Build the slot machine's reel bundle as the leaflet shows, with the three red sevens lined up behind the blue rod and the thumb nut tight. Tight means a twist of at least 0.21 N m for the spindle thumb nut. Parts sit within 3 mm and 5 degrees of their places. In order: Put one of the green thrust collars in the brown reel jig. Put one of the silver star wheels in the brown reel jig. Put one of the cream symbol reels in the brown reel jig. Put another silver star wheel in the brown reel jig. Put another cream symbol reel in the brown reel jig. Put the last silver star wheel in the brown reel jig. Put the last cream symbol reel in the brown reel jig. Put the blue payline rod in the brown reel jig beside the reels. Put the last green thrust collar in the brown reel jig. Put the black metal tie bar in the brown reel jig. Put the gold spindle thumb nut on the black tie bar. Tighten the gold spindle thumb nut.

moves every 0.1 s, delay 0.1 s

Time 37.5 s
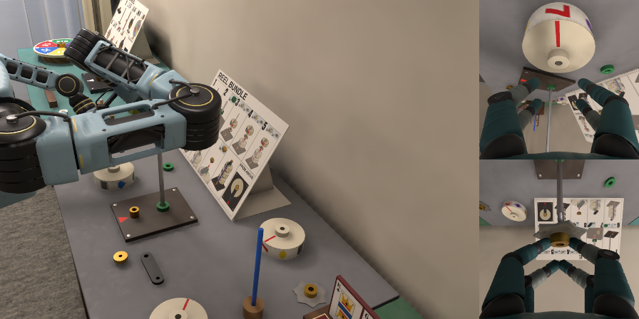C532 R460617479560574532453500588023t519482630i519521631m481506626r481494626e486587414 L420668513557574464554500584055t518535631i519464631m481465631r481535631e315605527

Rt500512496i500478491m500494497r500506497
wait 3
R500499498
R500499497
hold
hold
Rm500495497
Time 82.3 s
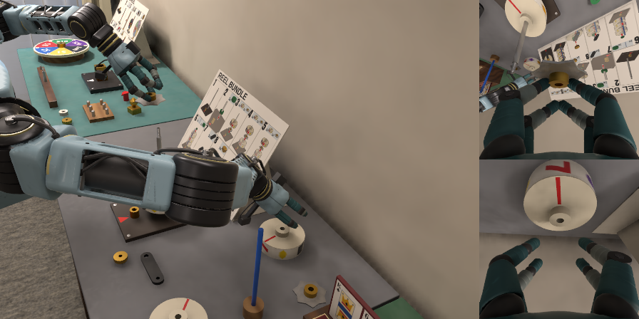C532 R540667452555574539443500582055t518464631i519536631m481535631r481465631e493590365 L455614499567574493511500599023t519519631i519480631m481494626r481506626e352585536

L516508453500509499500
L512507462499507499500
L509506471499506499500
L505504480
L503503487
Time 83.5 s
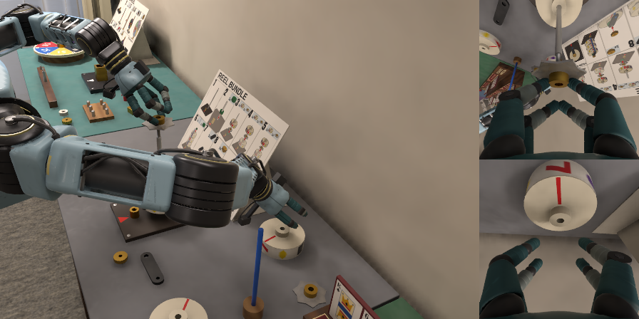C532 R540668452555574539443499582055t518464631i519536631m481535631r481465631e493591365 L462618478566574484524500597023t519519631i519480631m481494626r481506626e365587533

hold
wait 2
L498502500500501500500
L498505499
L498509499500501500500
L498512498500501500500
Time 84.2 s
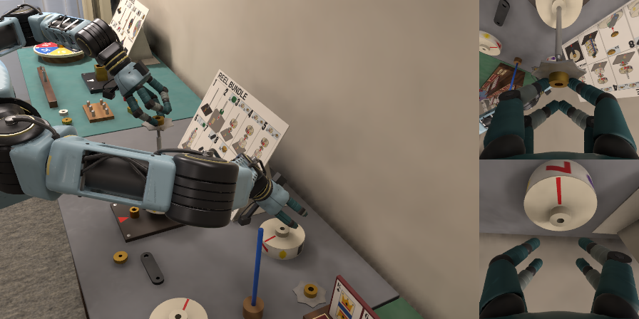C532 R540668452555574539443499582055t518464631i519536631m481535631r481465631e493591365 L462619478565574483524500597023t519519631i519480631m481494626r481506626e365588534

L498515499e500504500
L497515499
L498513500
L498511500
L499509500
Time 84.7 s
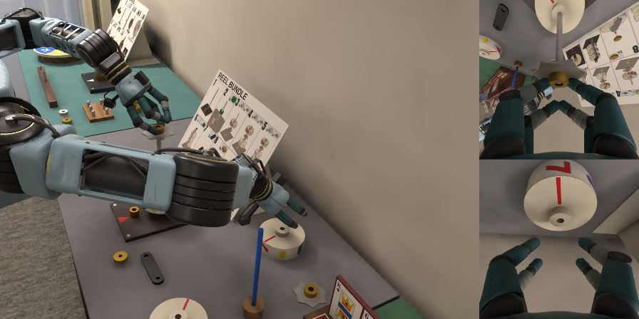C532 R540668452555574539443499582055t518464631i519536631m481535631r481465631e493590365 L461626478565574483525500597023t519519631i519480631m481494626r481506626e364590534

L499507500
L498506500
L498505500
L498504499
L498503499
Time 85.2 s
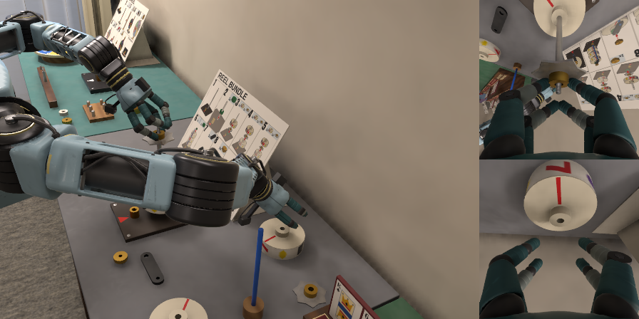C532 R540668452555574539443499582055t518464631i519536631m481535631r481465631e493590365 L462629478565574483525500597023t519519631i519480631m481494626r481506626e364591534

hold
hold
hold
L498501500
L498503500
L498507500
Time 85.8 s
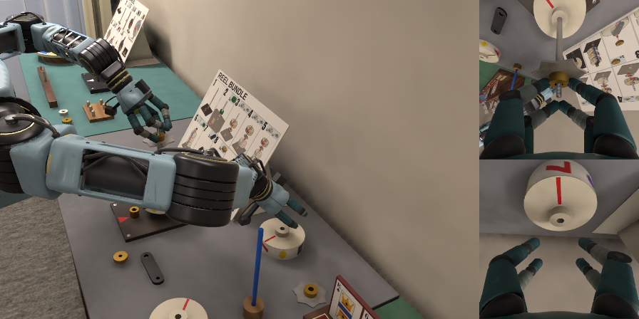C532 R540668452555574539443499582055t518464631i519536631m481535631r481465631e493590365 L462630478565574483525500597023t519519631i519480631m481494626r481506626e364592534

L498510500
L498513500
L498515500
L498519500i501523490
L498524500
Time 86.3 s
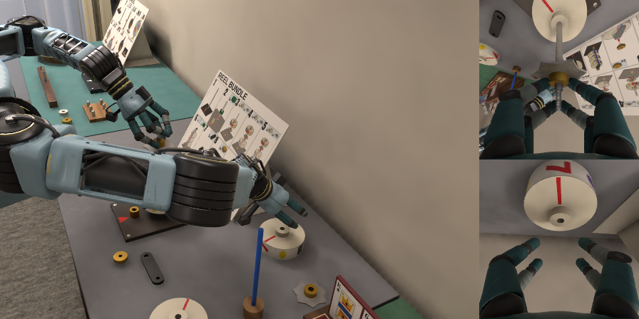C532 R540668452555574539443499582055t518464631i519536631m481535631r481465631e493590365 L462636478565574483525500597023t519519631i519480631m481494626r481506626e364595533

L499527500
L499530500
L499530500
L498531500
L498531500
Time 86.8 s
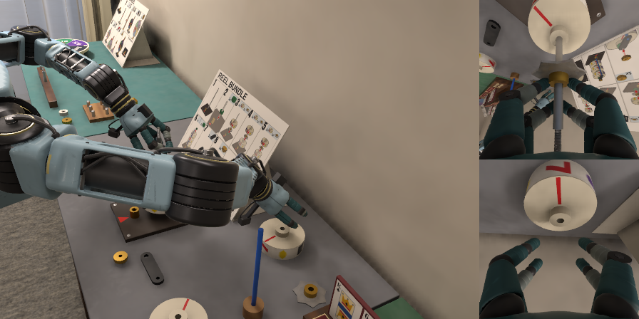C532 R540668452555574539443499582055t518464631i519536631m481535631r481465631e493590365 L462648478565574483525500597023t519519631i519480631m481494626r481506626e364602533

L497529500
L497525500
L498521500
L498517500
L498514500i501524490
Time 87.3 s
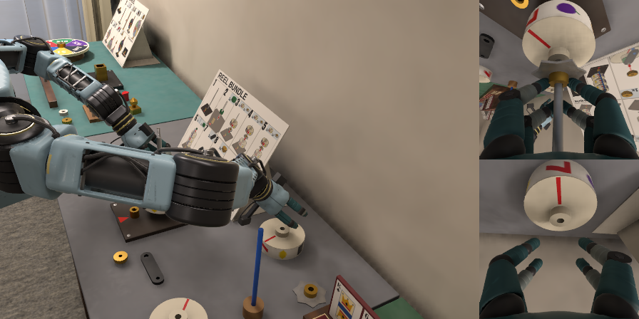C532 R540668452555574539443499582055t518464631i519536631m481535631r481465631e493590365 L462660478565574483525500597023t519519631i519480631m481494626r481506626e364607531

L498510500
L498508500
L498505500t499487496i501524490
L498503500i501524490
Li501524490
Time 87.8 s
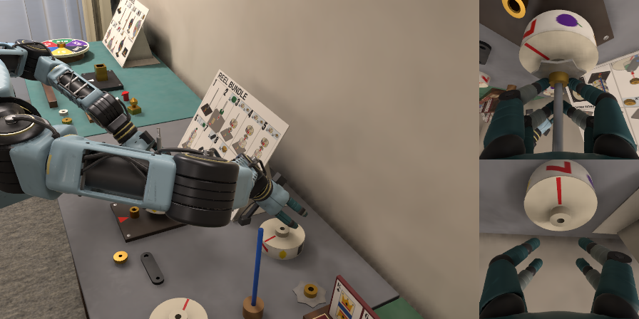C532 R540668452555574539443499582055t518464631i519536631m481535631r481465631e493590365 L462664478565574483525500597023t518519631i519480631m481494626r481506626e364609531

Li501523490m500507497r500493497
hold
L499500500
Li501522491r500494497
Li501522491m500506497
Lt500494498i501511496m500503498r500497498
Lt500501500i500501500m500500499r500499500
Lt500502500i500498500m500498500r500502500
Lt500504500i500496500m500496500r500504500
Lt500510500i500490500m500485502r500516502
Lt500518500i500480500m500475504r500525504
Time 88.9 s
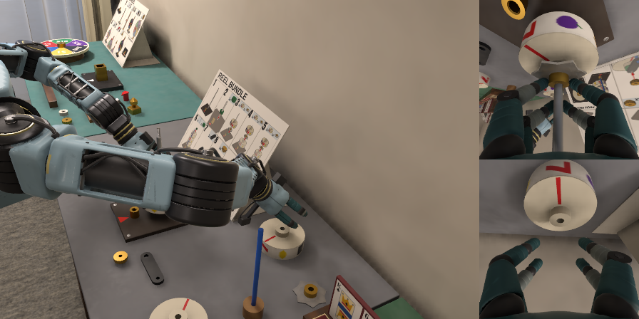C532 R540668452555574539443500582055t518464631i519536631m481535631r481465631e493590365 L462664478565574483525500597037t518526631i519474631m481486628r481514628e364609531

Lt500513500i500478499m500476504r500524504
Li500480499m500482503r500518503
Li500495500r500510501
Li500504500
Li500508501r500503500
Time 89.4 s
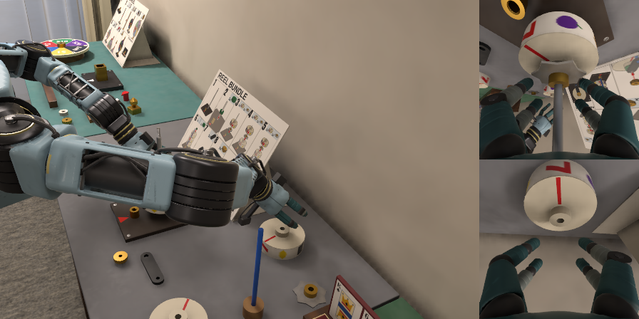C532 R540668452555574539443499582055t518464631i519536631m481535631r481465631e493590365 L462664478565574483525500597064t518537631i519456631m481465631r481535631e364609531

Lm500498500
hold
hold
Li500501500
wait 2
L496497500
L493494501
L489489502
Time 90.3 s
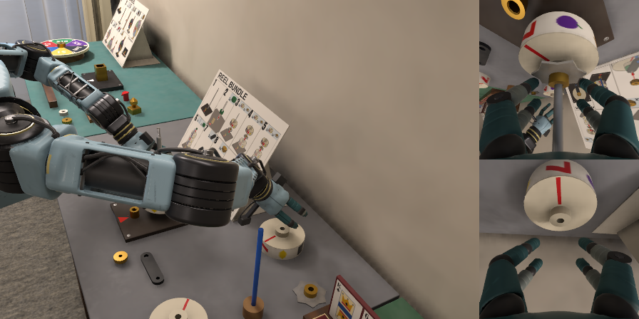C532 R540668452555574539443499582055t518464631i519536631m481535631r481465631e493590365 L461664478565574483525500597058t518537631i519463631m481463631r481537631e363609531

L484484503
L478477504e481484508
L472471506
L466468511500501500500
L463468518500502500500
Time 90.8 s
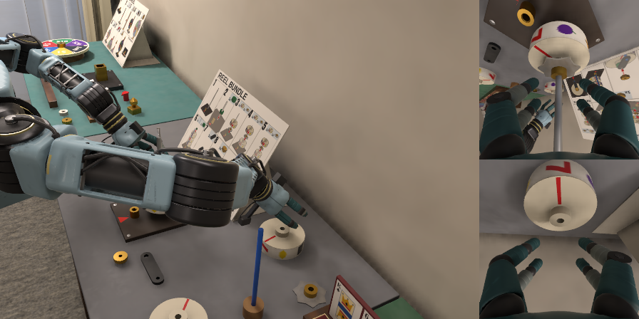C532 R540668452555574539443499582055t518464631i519536631m481535631r481465631e493590365 L453655480565574483525500597058t518537631i519463631m481463631r481537631e353603534

L466476525500508500500
L472487530500515500500
L477496537500519500500
L480500543500521500500
L481502546500521500500
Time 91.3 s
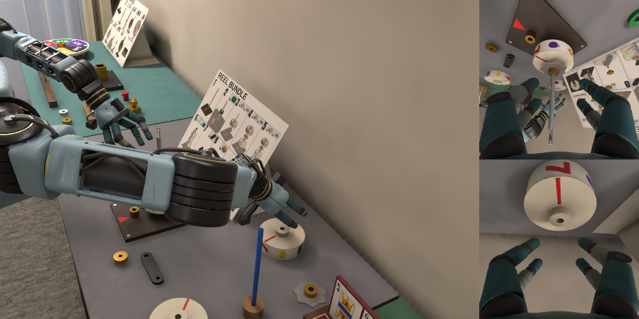C532 R540667452555574539443500582055t518464631i519536631m481535631r481465631e493590365 L440648494560574471544500590058t518537631i519463631m481463631r481537631e335594535

L481502546500521500500
L482503545499520500500
L483503543499519499500
L487503534500515499500
L491502524500511499500
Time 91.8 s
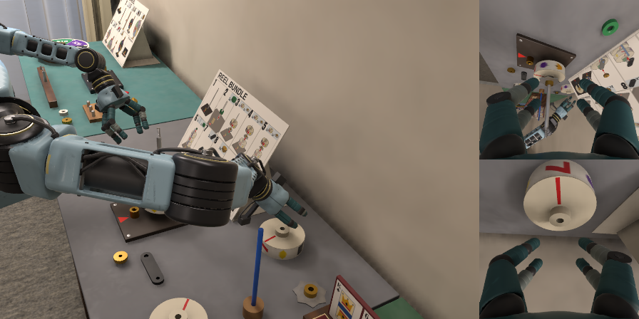C532 R540667452555574539443500582055t518464631i519536631m481535631r481465631e493590365 L433650512550574455566501575058t518537631i519463631m481463631r481537631e330595534

L495501512
hold
hold
hold
hold
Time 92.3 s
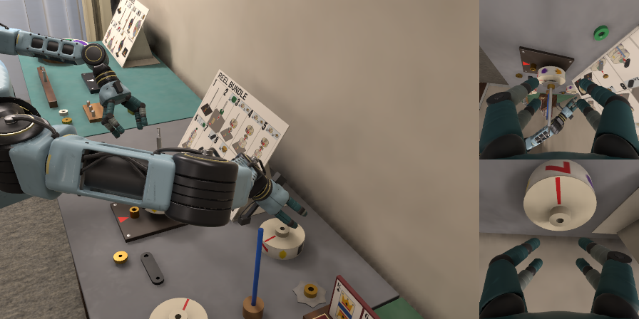C532 R540667452555574539443500582055t518464631i519536631m481535631r481465631e493590365 L432650517548574452571500570058t518537631i519463631m481463631r481537631e330596534

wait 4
R499503499
R499507500
R499511500 L500500499
R499514501
R498517500
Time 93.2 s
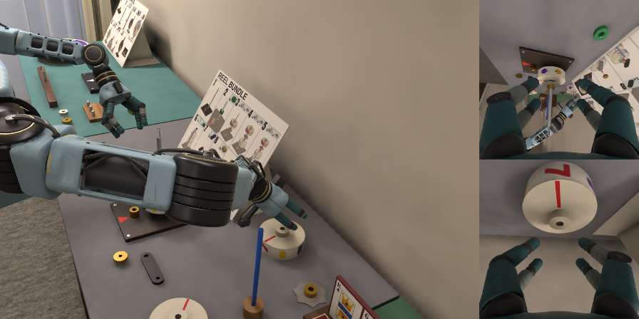C532 R540670452555574539443500582055t518464631i519536631m481535631r481465631e493592367 L432650517548574452571500570058t518537631i519463631m481463631r481537631e330596534

R498517500
R498516500
R498513500
R498509499
R498505500
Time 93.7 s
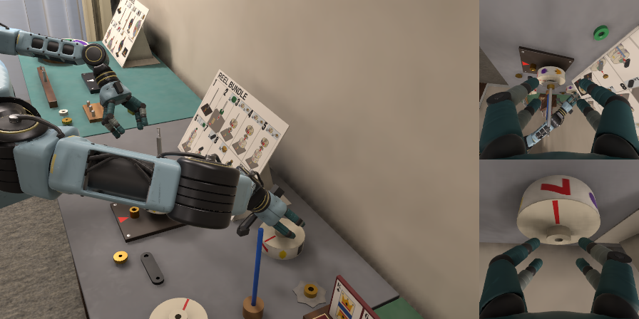C532 R539677453555574539443499582055t518464631i519536631m481535631r481465631e493595369 L432650517548574452571500570058t518537631i519463631m481463631r481537631e330596534

R499502499
hold
hold
Rt500506500i500494500m500494500r500506500 L499499499
Rt500512500i500488500m500488500r500512500
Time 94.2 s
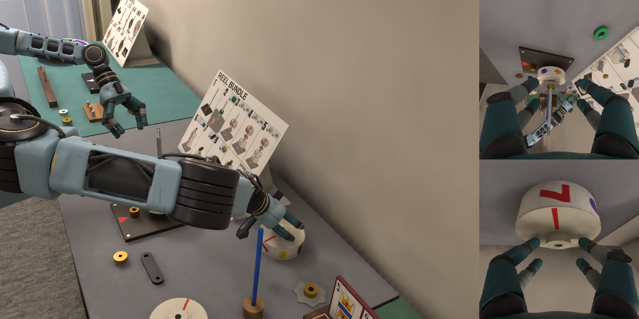C532 R539678453555574539443500582051t518467631i519534631m481533631r481467631e493595369 L432650516548574452571500570058t518537631i519463631m481463631r481537631e330596534

Rt500512500m500488500r500512500
R499500500t500511500i500488500m500489500r500511500
Rt500505499i500493499m500492498r500507498
Rt500509497i500485496m500485495r500515495
Rt500515494i500478491m500479491r500521491
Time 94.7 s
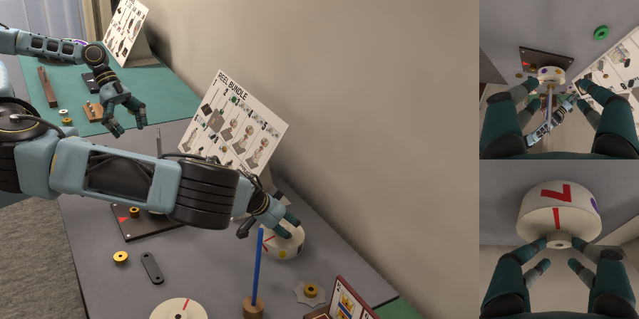C532 R539678453555574539443500582031t518476631i519524631m481516629r481484629e493595369 L432650516548574452571500570058t518537631i519463631m481463631r481537631e330596534

Rt500518493i500474489m500478490r500522490
Rt500519492i500471487m500482491r500518491
Rt500520492i500470486
hold
Rt500519493i500471487m500490495r500510495
Rt500518493m500491495r500509495
Ri500472488m500491496r500509496
hold
R499499499
R499497499t500517494i500473489m500492496r500508496
R499494499
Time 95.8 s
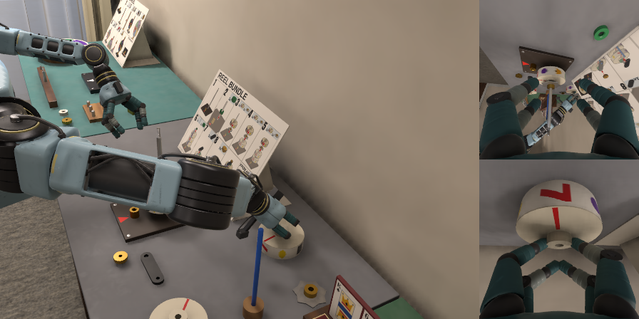C532 R539678453555574539443499582029t518478630i519523630m481506625r481494625e493595369 L432650516548574452571500570058t518537631i519463631m481463631r481537631e330596534

R500491498t500516494i500474489m500493496r500507496
R499487498t500511497i500482494m500501500r500499500
R499485499t500505499i500491497m500508503r500492503
R498480499t500506499i500489497m500506503r500494503
R498475499t500510497i500485495m500501500r500499500e500487494
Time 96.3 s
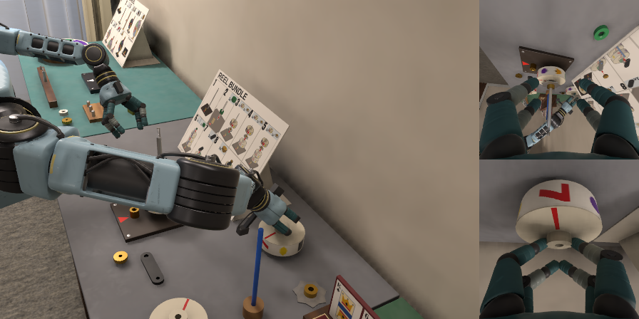C532 R539674452555574539443500582031t518477630i519524630m481509626r481491626e493593367 L432650516548574452571500570058t518537631i519463631m481463631r481537631e330596534

R493466498t500513496i500480493m500493497r500507497
R487458497t500516495i500476491m500489495r500511495
R479452496500501500500t500517494i500473489m500488494r500512494
R473450494t500519493i500471487m500489494r500511494
R469451493500502500500t500518493i500472488m500491495r500509495
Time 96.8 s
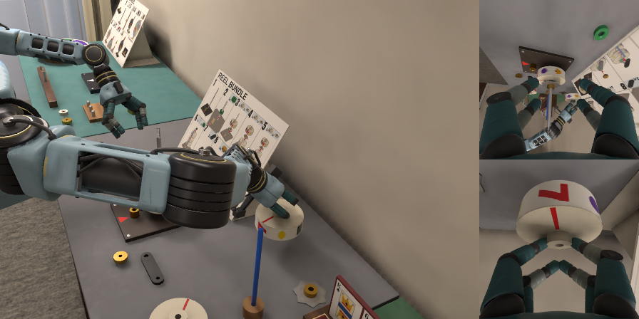C532 R533656451556573539443500582029t518478630i519523630m481506625r481494625e491587360 L432650516548574452571500570058t518537631i519463631m481463631r481537631e330596534

R468453492t500517494i500474489m500492496r500508496
R467455494t500516494m500493496r500507496e495488489
R466456497500501500500
R464457501500502500500t500515495i500475490m500494497r500506497
R462458505500503500500
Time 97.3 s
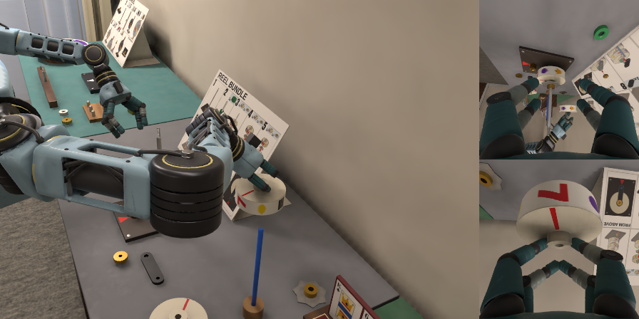C532 R520638450556573538445499583029t518478630i519523630m481506625r481494625e489582354 L432650516547574452571500570058t518537631i519463631m481463631r481537631e330596534

R460458509499503500500
R459460513499503501500
R460460515500504501500e503474530
R460460517500504500500
R459462518500504500500
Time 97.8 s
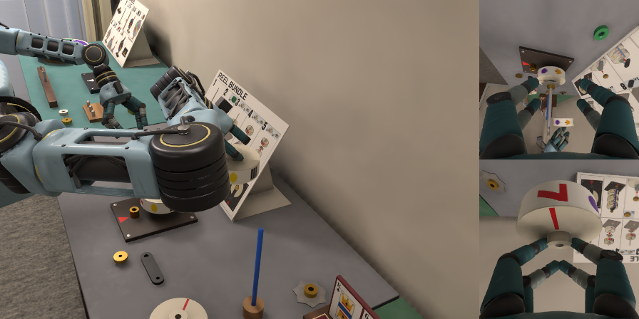C532 R504621455558574535449499586029t518478630i519523630m481506625r481494625e491573363 L432650516547574452571500570058t518537631i519463631m481463631r481537631e330596534

R458464519500503500500
R456470521500503500500
R453477523500503500500e491472549
R450486525500504500500
R449495526
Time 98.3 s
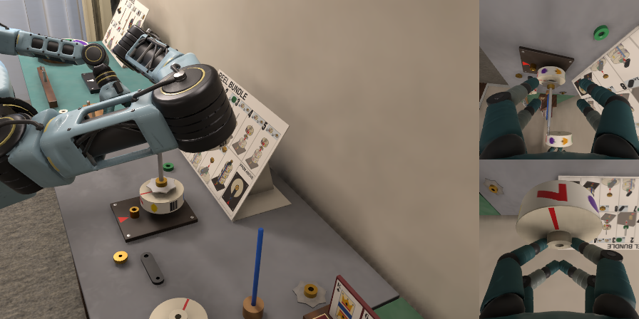C532 R484607466560574531454500589029t518478630i519523630m481506625r481494625e489561383 L432650516547574452571500570058t518537631i519463631m481463631r481537631e330596534

R450502525500503500500
R453506523500503501500
R459506520e481493544
R467506516501501501500
R476504511501501500500
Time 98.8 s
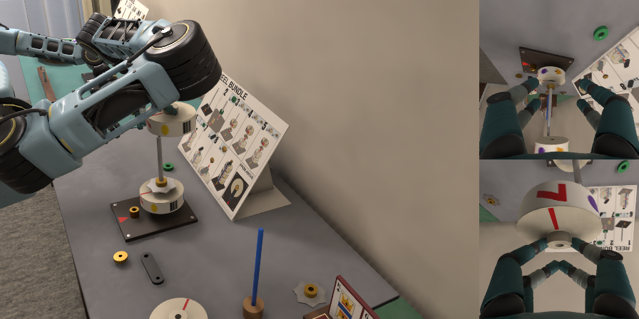C532 R466609476561574528458500591029t518478630i519523630m481506625r481494625e482557405 L432650517548574452571500570058t518537631i519463631m481463631r481537631e330596534

R484502506
R491500503
hold
R498499499
hold
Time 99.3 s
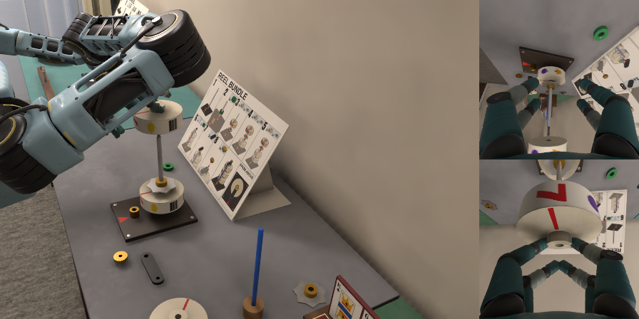C532 R461610479561574528459500591029t518478630i519523630m481506625r481494625e479557409 L432650517548574452571500570058t518537631i519463631m481463631r481537631e330596534

hold
hold
hold
R501499497
hold
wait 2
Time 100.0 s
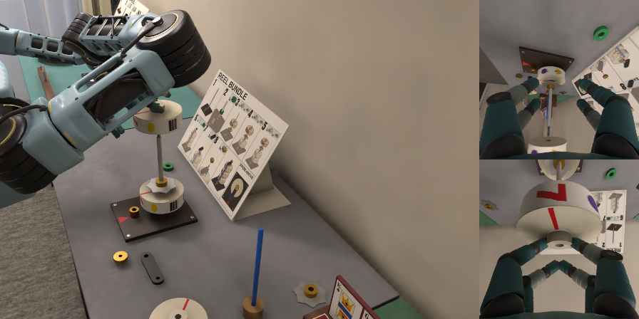C532 R461610479561574528458500591029t518478630i519523630m481506625r481494625e479557409 L432650517548574452571500570058t518537631i519463631m481463631r481537631e330596534

hold
R499501499500501500500
R499503498500503500500
R500505498501504500500
R500507497501505501500
R500509497501505501500
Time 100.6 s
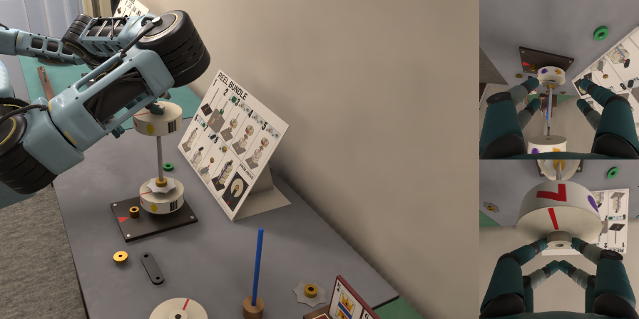C532 R461612479562574526463499593029t518478630i519523630m481506625r481494625e479557410 L432650517548574452571500570058t518537631i519463631m481463631r481537631e330596534

R500511497500504501500
R500512498
R500513498500501500500
R500512498
R499511498
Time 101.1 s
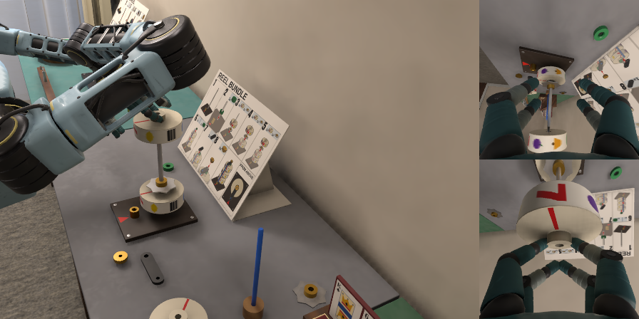C532 R461617479563574524466499594029t518478630i519523630m481506625r481494625e479559413 L432650517548574452571500570058t518537631i519463631m481463631r481537631e330596534

R499510498
R500508498
R500507499
R500506499
R500506498
